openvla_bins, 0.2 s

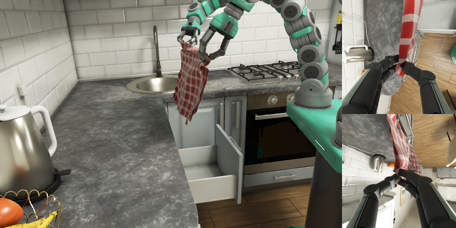R 66 -309 1198, -27 80 -54, 96 14 -26, 0, tips 0 -6 145, 12 5 147, -12 2 146. L 116 -190 893, -48 79 37, 86 36 36, 0, tips 0 9 146, 12 -3 148, -12 -4 147. Camera 1324, -6 -93 -36

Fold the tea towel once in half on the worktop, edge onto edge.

122 153 135 128 128 128 0 128 128 128 128 128 128 128 128 128 122 153 135 128 128 128 0 128 128 128 128 128 128 128 128 128
